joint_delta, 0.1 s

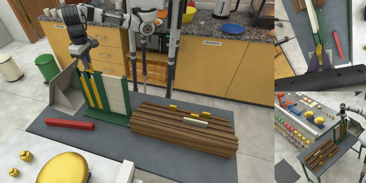R joints 67 107 -71 94 -71 107 -57, 710 -139 351, 0 0 -100, 100 0 0, 11. Torso joints 685. Base. Camera 1222 302 803, -65 -27 -71, -32 95 -6

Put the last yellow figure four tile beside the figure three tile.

R502495496507496495503489
